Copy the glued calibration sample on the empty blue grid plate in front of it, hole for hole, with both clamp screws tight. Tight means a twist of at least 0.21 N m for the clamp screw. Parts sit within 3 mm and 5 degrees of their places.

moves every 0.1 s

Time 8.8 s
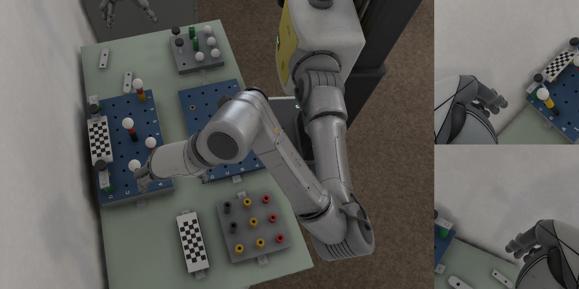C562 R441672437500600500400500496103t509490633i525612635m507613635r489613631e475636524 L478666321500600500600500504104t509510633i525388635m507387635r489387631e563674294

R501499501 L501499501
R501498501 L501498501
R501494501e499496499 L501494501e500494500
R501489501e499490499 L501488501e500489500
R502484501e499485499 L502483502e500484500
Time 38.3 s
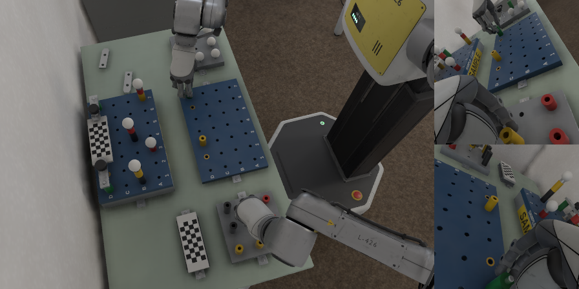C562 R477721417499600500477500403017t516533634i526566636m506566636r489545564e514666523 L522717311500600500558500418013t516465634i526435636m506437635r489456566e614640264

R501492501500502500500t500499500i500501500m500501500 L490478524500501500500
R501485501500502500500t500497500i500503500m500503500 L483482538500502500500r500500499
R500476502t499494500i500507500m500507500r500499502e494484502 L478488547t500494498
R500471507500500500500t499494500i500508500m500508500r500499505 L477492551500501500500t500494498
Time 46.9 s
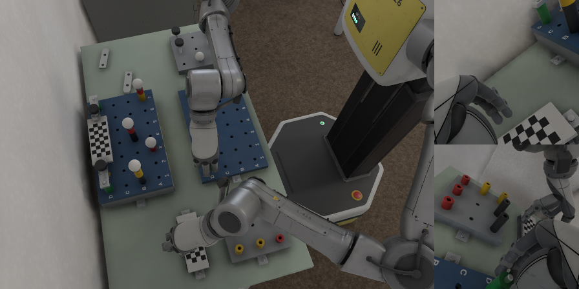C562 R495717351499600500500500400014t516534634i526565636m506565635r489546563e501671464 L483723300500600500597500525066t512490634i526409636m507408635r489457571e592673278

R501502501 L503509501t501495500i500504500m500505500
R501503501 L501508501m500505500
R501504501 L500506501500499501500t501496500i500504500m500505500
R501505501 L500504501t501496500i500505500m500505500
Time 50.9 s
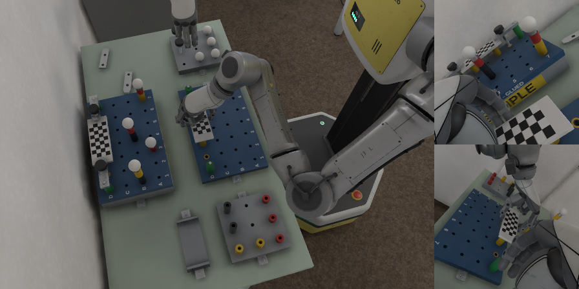C562 R479693446500600499507499400033t514526634i526576635m507575636r489543571e523638544 L486714384500600500596500526051t513484634i526417636m507417635r489455564e555689318

R495499537 Lt500494500
R496499529500499499500 Lt500494500
R498499519 Lt500494500
R499500509 Lt500494499
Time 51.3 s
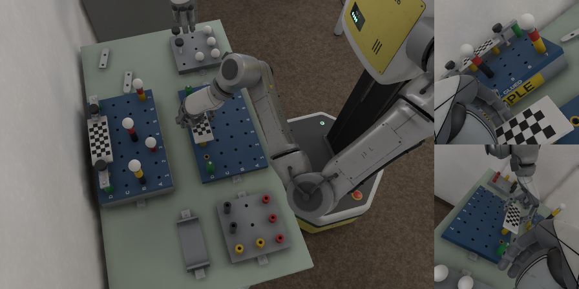C562 R477693459500600499509499400033t514526634i526576635m507575636r489543571e529634550 L486715384499600500596501526051t513484634i526417636m507417635r489455564e556689318

R501499502501500500500 Lt500494499
Lt500494499
Lt500494499
R501499499 Lt500494500
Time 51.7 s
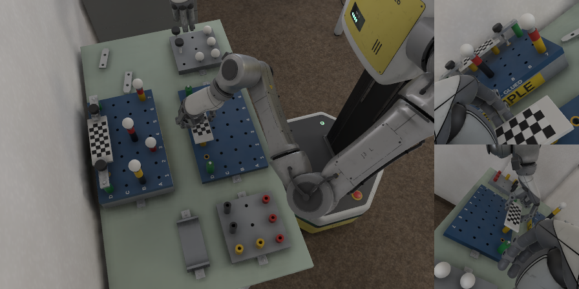C562 R477693460500600500509500400033t514526634i526576635m507575636r489543571e530633550 L486715384499600500596501526051t513484634i526417636m507417635r489455564e556689318

Lt500494500
R501499498 L502499499t500494500
R502499497 L502499498t500494499
Lt500494499
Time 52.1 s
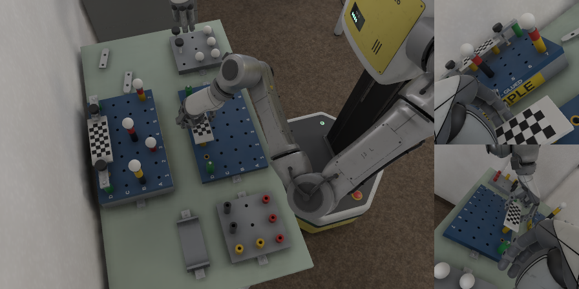C562 R477693459501600500509500400033t514526634i526576635m507575636r489543571e529634550 L486715384499600500597501526051t513484634i526417636m507417635r489455564e556689318

Lt500494499
R501499499 Lt500494500
Lt500494500
Rt500499500i499501501 L501499499t500494500
Rt499493501i498510502m500493496 Lt500494499i500502499
Rt497480501i496522502m499479478 Lt500494499
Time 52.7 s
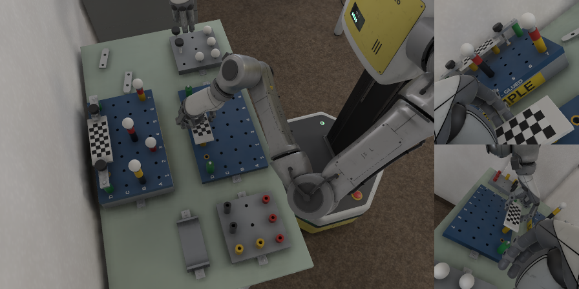C562 R477693459501600500509500400036t514524635i525579636m507573634r489543571e529634549 L486715384499600500597501526051t513484634i526417636m507417635r489455564e556689318

Rt495473500i495529499m500472457 Lt500494499
Rt496475498i494524497m500482458 Lt499494500
Rt497483497i494513497m501494475 Lt499494500
Rm501499490 Lt500494500
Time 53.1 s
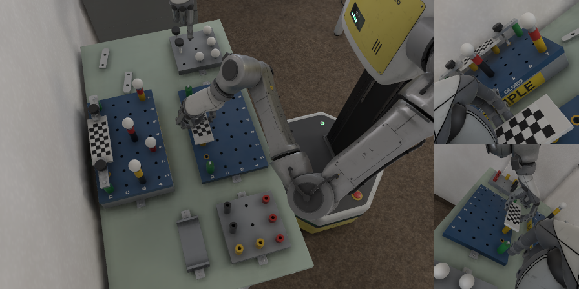C562 R477693459501600500509500400069t509493634i518611635m506546586r489543571e529634549 L486715384499600500596501526051t513484634i526417635m507417635r489455564e556689318

Rm500501495 Lt500494499
Rm500501496 Lt500494499
Lt500494499
Lt499494499
Lt499494500
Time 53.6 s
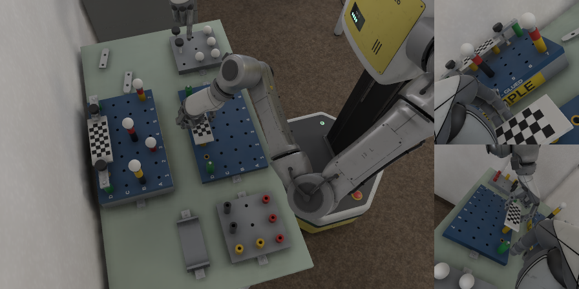C562 R477693459501600500509500400073t509490633i516612634m506547581r489543571e529634550 L486715384499600500596501526051t513484634i526417635m507417635r489455564e556689318

Lt499494500
Lt499494500
Lt500494499
Lt500494499
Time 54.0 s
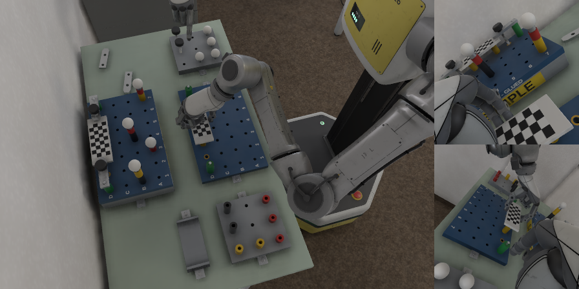C562 R477693459501600500509500400073t509490633i516612634m506547580r489543571e529634550 L486715384499600500596501526051t513484634i526417635m507417635r489455564e556689318

R498499500500502500500t501506501i500497501 L501499499501500501500t500494499
R492499500500505500500t501509501i500494501 L501500497503500503500t499494499
R486499499500508500500t502511501i500491501 L501501496504500503500t499494499
R481499499500510501500t501510500i500490500e493502494 L501502497t499494500
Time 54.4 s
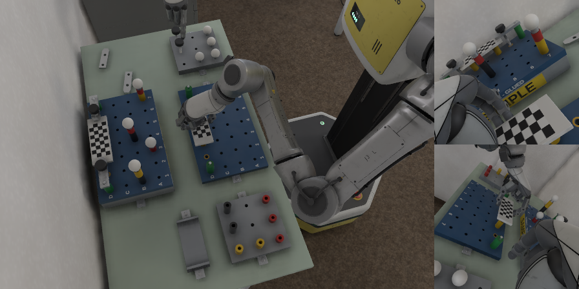C562 R472693459501600500500500400057t510501634i516603636m506547580r489543571e528634549 L486715383497600504596502526051t513484634i526417635m507417635r489455564e558690316

R478499499500513501500t502510498i500490500e493502494 L501503499t499494500
R473500500500515500500t502509495i500491497e492505493 L501505500t499494500
R469500499500517501500t502509492i500490493e490507491 L501506500t500494499
R467501499501519501500t502509490i500491490e489507490 L501507500t500494499
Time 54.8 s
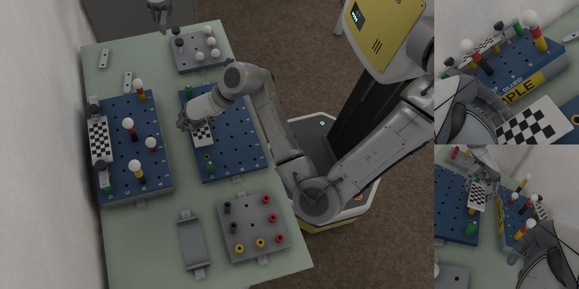C562 R462693459501600499481500402039t513513629i516590632m506547580r489543571e525636546 L486718383496600504596502526051t513484634i526417635m507417635r489455564e560691316

R466502499501519501500t502509493i500491491e488507489 L501506500t500494499
R466502499500519501500t502510496i501491495 Lt500494499
R466502499500519501500t501507499i500496498 L501500499t499494499
R466503499500519501500i501496500 Lt499494500
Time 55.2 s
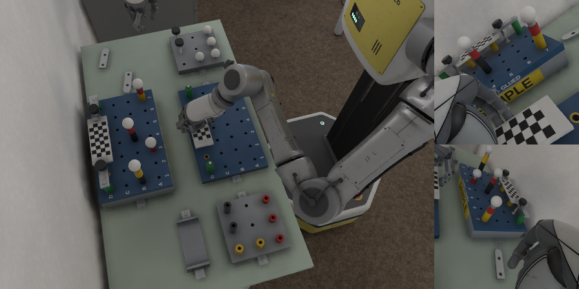C562 R446695459502600500454500411022t515524622i517579623m506547580r489543571e520639542 L486720383496600504596502526051t513484634i526417635m507417635r489455564e560692316

R466505499500519502500t498494504i500499500 Lt499494500
R467506499501519502500t499496503i501495499m500500498r500500499 Lt500494500
R467507499501519501500t500497499i500498500m500501500r499500500 Lt500494499
R467508499500519501500t500501497r500500501 Lt500494499
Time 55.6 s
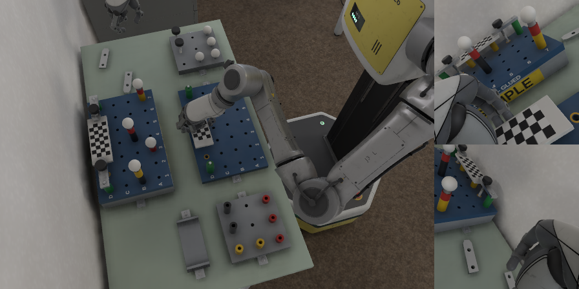C562 R431698459501600500431501428024t515521624i517575623m507547579r489543571e515643535 L486720383497600504596502526051t513484634i526417635m507417635r489455564e560692316

R467510499500519501500t501502498m500500501r500500501 Lt500494499
R468511499501519502500t501504499 Lt500494500
R469513499501519502500t500502500i500498500 Lt500494500
R471516499501519501500t500505499i501494499m500500498r500500498 Lt500494500
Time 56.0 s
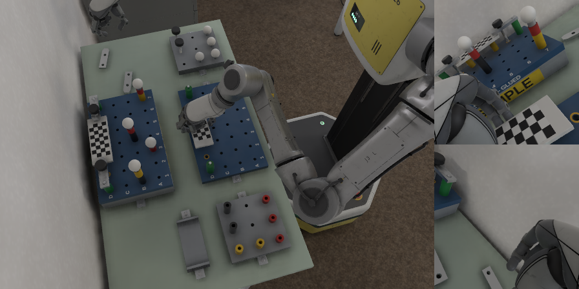C562 R415704459501600499412501453020t515524622i517575623m507547580r489543572e509650525 L486720383497600504596502526051t513484634i526417635m507417635r489455564e560692316

R473519499501519501500t500502500i500500501m501500500r500500499 Lt500494499
R475523499501519502500t500502500i500502500m500500501 Lt500494499
R479526499501519502500m500500501r500500501 Lt500494499
R484528499501519501500 Lt500494500
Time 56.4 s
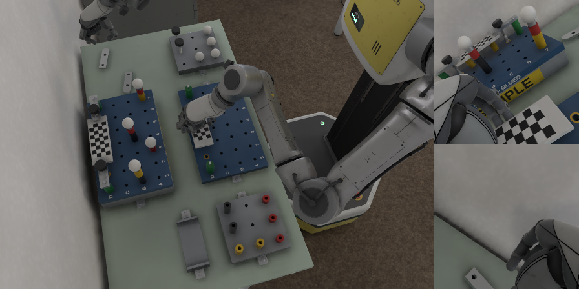C562 R404715459501600499402501479018t516526622i518575623m507547580r489543571e505657514 L486720383497600504596502526051t513484633i526417635m507417635r489455564e560692316

R489528499501518501500e494517473 Lt500494500
R494525499501515501500 Lt500494500
R497521499501511502500 Lt500494500
R500518500500507501500 Lt500494499
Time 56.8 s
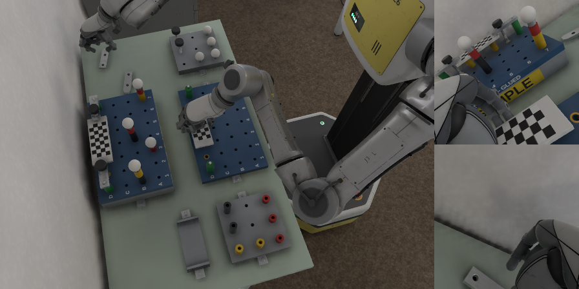C562 R401724459501600500400501498018t516526622i517575623m507547580r489543571e503664505 L486720383497600504596502526051t513484634i526417635m507417635r489455564e560692316

R501512500500504501500 Lt500493499
R502505499 Lt500494499
Lt500494500
Lt500494500
R501498500 Lt500494500
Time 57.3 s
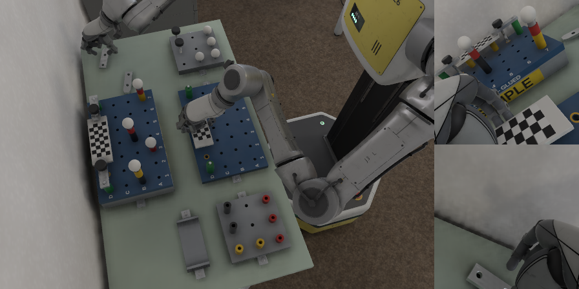C562 R401728459500600500400500501018t516526622i518575623m507547580r489543571e504666504 L486720383497600504596502526051t513484634i526417635m507417635r489455564e560692316

Lt500494499
Lt500494499
R501498500 Lt500494499
Lt500494500
Lt500494500
Lt500494500
Lt500494499
Lt500495500
R502502499 Lt500498500i500501500m500501500
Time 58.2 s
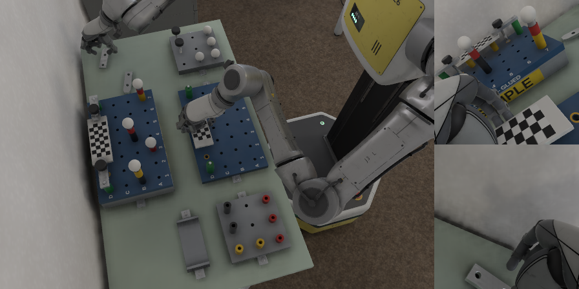C562 R401728459500600500400500501018t516526622i517575623m507547580r489543571e504666504 L486720383497600504596502526051t513484634i526417635m507417635r489455564e560692316

R503506499501500500500 Lt500501500i500499500m500499500
R503509499
R502509499 L502499499t500501500i500499500m500499500
R501508499 L502492499t500501500i500499500m500499500
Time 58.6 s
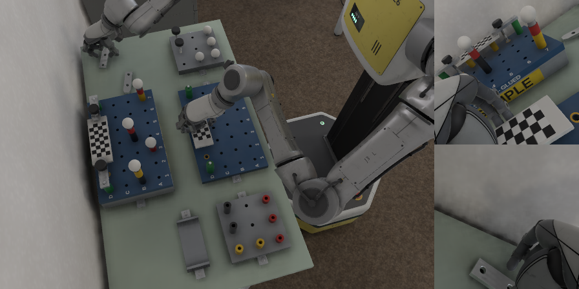C562 R402732459500600500400500501018t516526622i517575623m507547580r489543571e504668502 L486720383497600504596502526054t513486634i526416635m507416635r489455564e560692316

R502507499 L502485498500501500500t500503500i500497500m500497500e495491496
R502505499 L509481489500504500500t499505500i500493500m500493500r500501502
Rt500501500i500499500 L517482477500507500500t500497500i500502500m500502500r500502507
R502501499t501505500i500496501 L525487466500510499500t501492500i500508500m500508500
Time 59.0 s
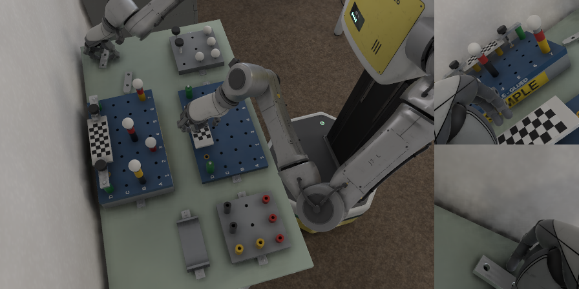C562 R402734459500600500400500501018t516527622i518575623m507547580r489543571e505669501 L489713378496600504598503521060t512488634i526412635m507412635r489456567e562688309

L530492459499512499500t502489500i500511500m500512500e534487453
Rt501505500 L532496456499512499500t502489500i500505500m500505500e541483450
Rt501504500i501496500 L532498455499512499500t501496500i500504500m500504500e546480452
Rt501504500i501496500 L533500456499512499500t500498500i500504500m500503500e551476454
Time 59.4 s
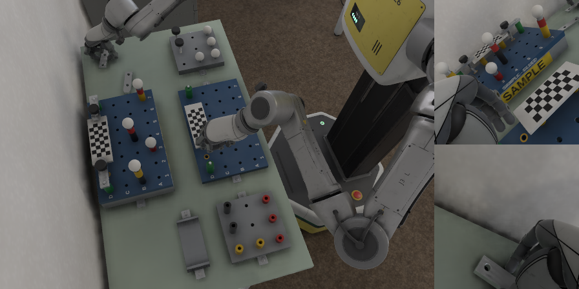C562 R401734459500600500400500501010t517532622i518571623m507547580r489543571e505669501 L502711360498600503600502503037t514476634i526422635m507423635r489457571e579682289

Rt500499500i500496500 L533500455499512499500t500498500i500503500
Rt500502499i500498499 L533500455500512499500t500499500i499500500
Rt500506498i500495498m500500497r500500497 L533500456500513499500t500495499i499502499m500503499r500499498
Rt501510498i501493498 L532500456499513500500t500499500i500501500m500501500r500500501
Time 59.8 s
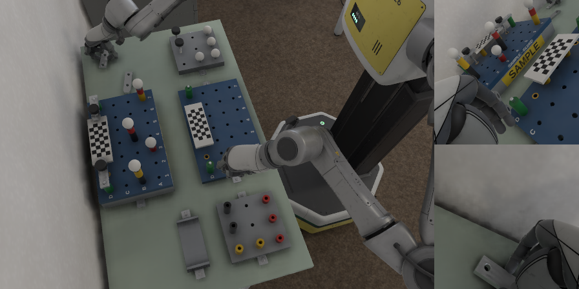C562 R402734459500600500400500501009t517533622i518570622m507547579r489543571e505669501 L516711341499600502599501484032t515474634i525425635m507426635r489457570e604668272

Rt500508498m500500496r500500497 L532500456499512500500t500499500r500500501
Rt500508498i501493498m500500497r500500497 L532502456499512499500t500497500i500501500m500501500r500500498
Rt500508498i501492498m500500497r500500497 L531505458499511499500t500501500i500499500m500499500r500500501
Rt500508498m500500497r500500497 L527509464500510500500t500501500r500500501
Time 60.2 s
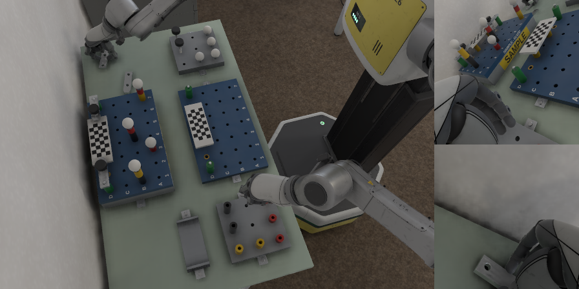C562 R402734458500600500400500501007t517534622i518570623m507547575r489543566e505669501 L530712322499600500594501467029t515472634i525426635m507427635r489457570e626645264

Rt500508498m500500497r500501497 L522511471500508500500
L513514482500506500500
Rt500508497m500500497r500501497 L506515492
Rt500508497m500500497 L502510498499501499500
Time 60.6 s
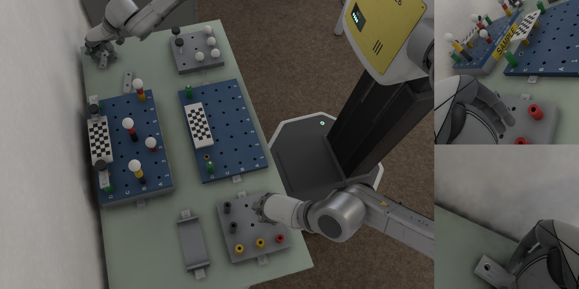C562 R402734458500600500400500501007t517535622i518570623m507547571r489545563e505669501 L536718314499600501591501458032t515474634i525425635m507426635r489457571e632636264

Rt500508497r500501498 L501503501
Rt500508498m500501498 L500500502500500500500
L501499501
Rt500508498m500501499r500501499
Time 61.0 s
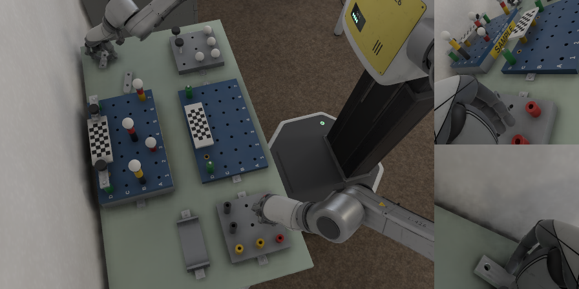C562 R402734458500600500400500501008t517534622i518569623m507548568r489546561e505669501 L536719314499600500591501458032t515474634i525425635m507426635r489457571e632637264

hold
R502498501 L500503502
R502494501 L500507503m500501500
R501488501 L501509502500499499500t500497500i500503500m500505500
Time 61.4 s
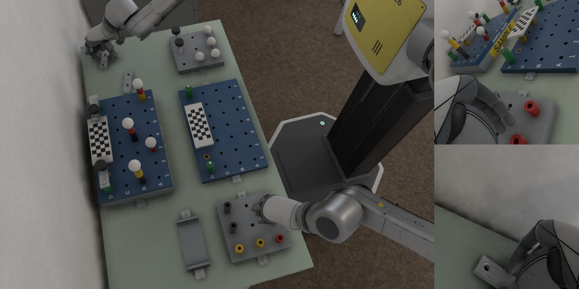C562 R402733459500600501400500501008t517534622i518569623m507548568r489546560e505669502 L536721314500600500591501458032t515474634i525425635m507426635r489457571e632639264

R501481500t500508498 L501509501i500504500
R502473498499499499500t500509497i501492497 L501508501t500497500m500505500
R503465494499498498500t500509497 L501506501t500497500i500504500m500505500
R507458488500498498500t500509497e493479504 L502503501i500504500m500505500
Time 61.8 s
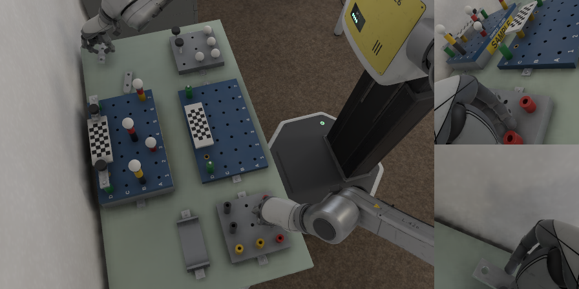C562 R402722457501600500400501500007t517534623i518568623m507548568r489546560e503664504 L536724314500600500591500458023t515470634i525430635m507432635r489457571e632642264

R512455480499498498500t500509497e491479502 Lt500497500i500504500m500505500
R516456472499498497500t500509497e492482497 L501500501t500497500i500504500m500505500
R520462465499498497500t500509497e492486492 Lt500497500i500504500m500505500
R522469460500498497500t500509497e492489487 Lt500501501i500504501m500499500
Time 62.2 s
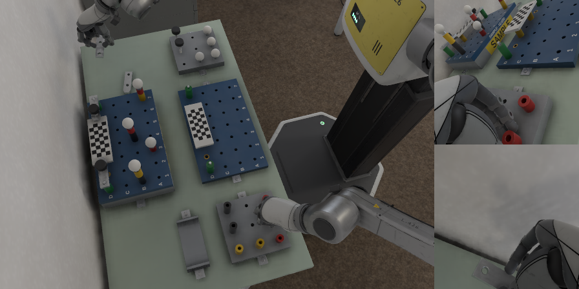C562 R409705446504600499400504497007t517534623i518568623m507548568r489546560e501656505 L536725314500600500591500458015t516467634i525435635m507437636r489457571e632643264

R525475457500498497500t500509497e492493483 Li500504500m500499499
R528480455499497497500t500509497e492495481 Lt500498499i500500499m500503499
R530483454t500509497e493497480 Lt501495499i500501499m500505499r500500498
R531487455499498497500t500509497 Lr500500497
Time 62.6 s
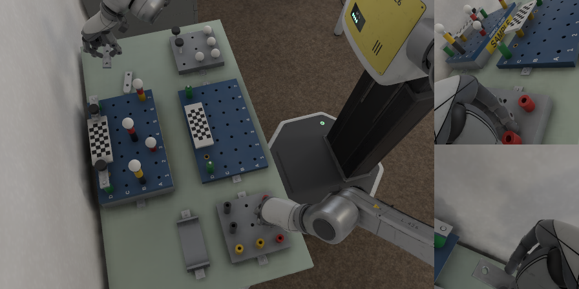C562 R420696427507600498400506494007t517534623i518568623m507548568r489546560e498654499 L536725314500600500591500458014t516468634i526436635m507438635r489457571e632643265

R533489455499498497500t500509497 Li499502499r500500497
R534491457500498497500t500509496 Lt500496499r500500497
R536494458500497497500t500509496 Lt500496499r500499497
R538495459t500509497e496502476 Lt500496499
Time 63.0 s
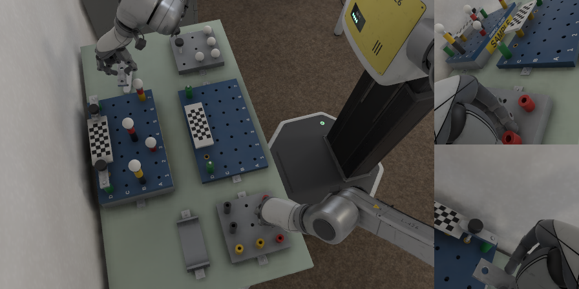C562 R435693407510599498401510491007t517534622i518569623m507548568r489546560e496655490 L536725314500600500591500458014t516467634i525436635m507438635r489456567e632643265

R539496461499498498500t500509497
R540497463499498497500t500509497
R541499463499497497500t500509497
R542500464500497497500t500509497 L501499501
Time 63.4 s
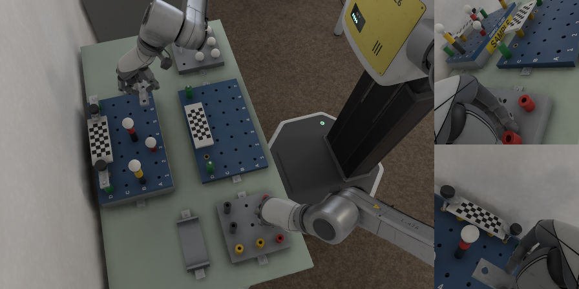C562 R452692390513599497402513487007t517534622i518569623m507548568r489546560e496658480 L536725314500600500591500458014t516467634i525436635m507438635r489456566e632643264

R542501465500498497500t500509497e501505471 Lt500496499i500502500r500500499
R543503466499498497500t500510497e502506471 Lt500496499m500504498
R544505467499498498500t500510497e504509471 L501499501t500496499
R544508468500498498500t500509496e505509470 Lt500496499
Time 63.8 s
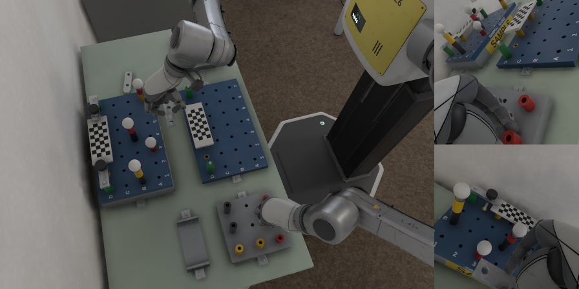C562 R471693375517599497403516484007t517535623i518569623m507548568r489546560e497661468 L536725314500600500591500458014t516467634i525436635m507439635r489456565e632643264

R543512469500498497500t500509496
R540518471500498497500t500509496 Lt500495499
R538525474499497498500t500509497 Lt500495499
R529529481499498498500t500509497 Lt500495499r500499499
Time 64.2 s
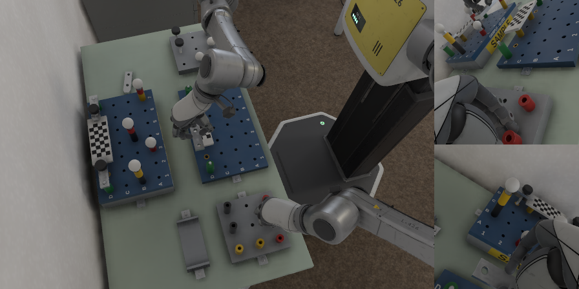C562 R488701362520598498404519481007t517534622i518569623m507548568r489546560e501667456 L536725314500600500591500458013t516467634i526436635m507439635r489456565e631643264

R518531489499498498500t500509497 Lt500495499
R509527495t500510496 Lt499495499
R504519499t500510496 Lt499495499
R502510501t500509496 Lt499495498
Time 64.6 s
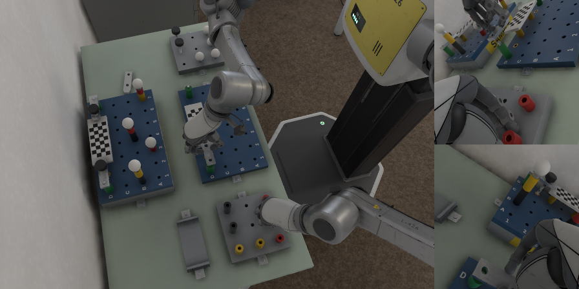C562 R493713358522598498405521479007t517535622i518569623m507548568r489546560e505674454 L536725314500600500591500458013t516467634i526436635m507439635r489455564e631643264

Rt500509497 Lt499495498
R500500502t500509497 Lt499495499
Rt500510497 Lt499495499m499505498
Rt500510496 Lt499495499
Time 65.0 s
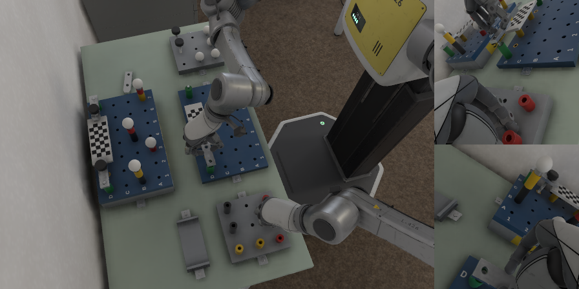C562 R493714358522598497404521479007t517534622i518569623m507548568r489546560e505674454 L536725314500600500591500458013t516467634i526436635m507439635r489455564e632643264

Rt500510496 Lt499495499
Rt500509496 L501499502t499495499m500504498
R501499502t500509497 Lt499495499
Rt500509497 L501499502t499495499
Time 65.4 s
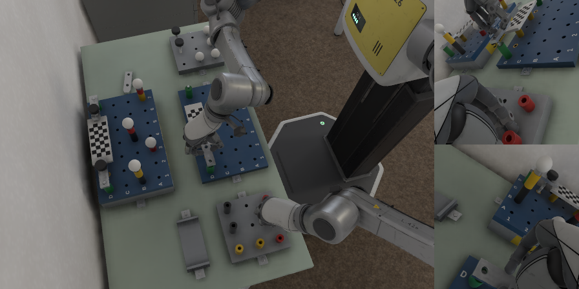C562 R493714358522598497404521479007t517534622i518569623m507548568r489546560e505674454 L536725314500600500591500458013t516467634i525436635m507439635r489455564e631643264

Rt500510497 Lt499495499
Rt500510496 Lt499495499
Rt500510496 Lt499495499
R500500502t500510496 Lt499495499
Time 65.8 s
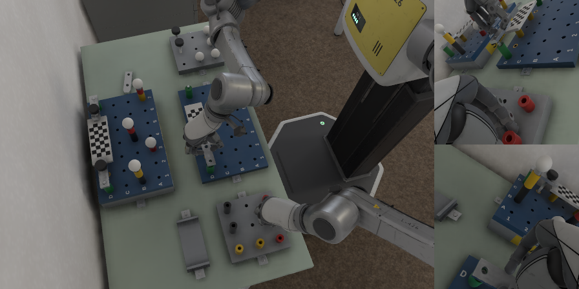C562 R493714359522598497404521479007t517535622i518569623m507548568r489546560e505674454 L536725314500600500591500458013t516467634i525437635m507439635r489455564e631643264

R500500502498500499500t500509496 Lt499495499
R500501502497499499500t500509496e499500505 Lt499495499
R500502502t500510497 Lt499495499
R501502501t500510497 Lt499495499
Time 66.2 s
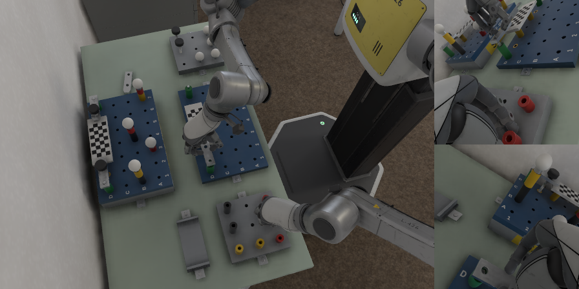C562 R493715359523597495405521478007t517534622i518569623m507548568r489546560e505675456 L536725314500600500591500458013t516467635i525437635m507439635r489455564e631643264

R501504501t500510497 Lt499495499
R501504501t500510496 Lt499495499
R501504501t500510496 Lt499495499
R501503501t500510496 Lt499495499
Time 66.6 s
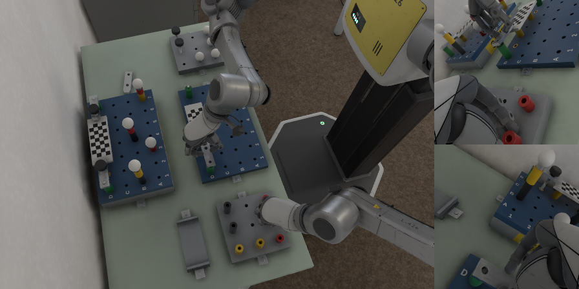C562 R493717359523597495405521478007t517535622i518569623m507548568r489546560e505676456 L536725314500600500591500458013t516467635i525437635m507439635r489455564e631643264

R501503501t500509496 Lt499495499
Rt500509496 Lt499495499
Rt500509497 Lt499495498
Rt500510497 Lt498495498
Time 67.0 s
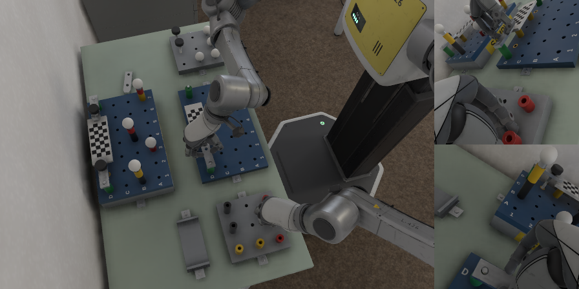C562 R493718359523597495405521478007t517534622i518569623m507548568r489546560e505676456 L536725314500600500591500458013t516467635i525437635m507439635r489455564e631643265

Rt500510497 Lt498495499
Rt500510496 Lt498495499
Rt500505498i501496498 L501496501t498495499
Rt500501500i500499500 L501491501t498495499
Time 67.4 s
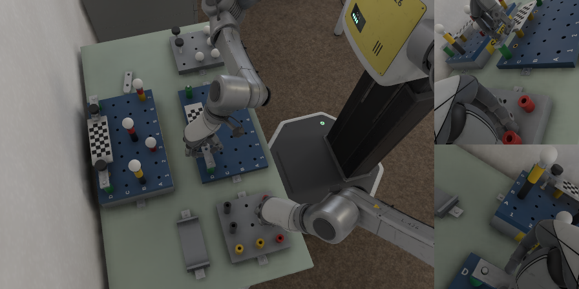C562 R493718359523597495405521478007t517534622i518569623m507548568r489546560e505676456 L536725314500600500591500458013t516467634i525437635m507439635r489455564e631643264

Rt500499500i500501500 L500485503500501500500t498495499
L498480505500502500500t498494499
R500496501t500498500i500501500 L492479511499504500500t498494499
R500489501i500502500 L483484522500506500500t498494499e475506499
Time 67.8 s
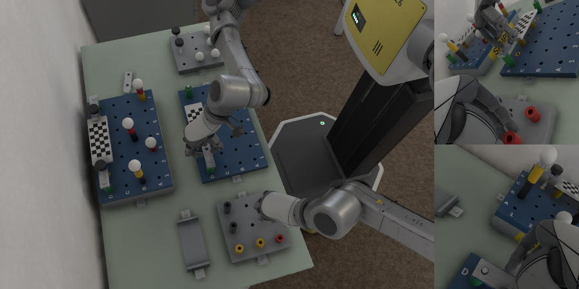C562 R493718359523597495405521478009t517533622i518570623m507548568r489546560e505676456 L535717316500600500590500456013t516467635i525437635m507439635r489455564e629638264

R500479502500501500500t499494500i499505500m500500502r500499502 L476489533500508500500t498495498e465518500
R498469504500501501500t499493500i499505500m500499506r500499505 L472492540500510500500t498495498
R494462509501501502500m500500506r500497507 L473494544500510500500t498495498
R488458516501502502500m500500507r500498507e488477506 L477496547500510500500t498495499
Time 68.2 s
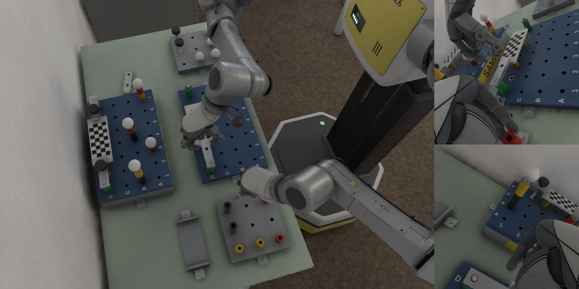C562 R491706360521598495404520479018t516527623i517575623m507548573r489544565e502671456 L523714332501600500583499444013t516467634i525437635m507439635r489455564e612648265

R480459524501502502500m500500506r500499505e487477514 L482497549500510501500t498495499
R474466531501502502500m500499505r500500503e488480522 L488498551500510501500t498494499
R470475535501502502500r500500502e490484528 L494500552500510500500t498494499
R467482538501502503500e492486531 L499500552500510500500t498494499
